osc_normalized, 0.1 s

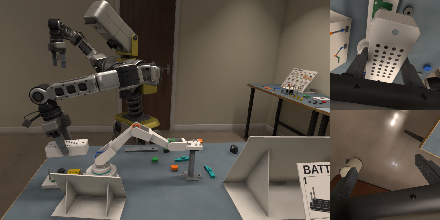R 292 -279 382, 0 0 -100, 0 100 0, 110. L 482 239 137, -25 16 -95, -60 -80 2, 58. Base. Camera 767 1010 513, -69 -67 -28, -70 71 4

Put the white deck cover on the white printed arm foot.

[0.000, 0.000, 0.000, 0.000, 0.000, 0.000, -1.00, 0.027, 0.013, -0.071, -0.009, -0.015, -0.003, 0.14, 0.000, 0.000, 0.000]
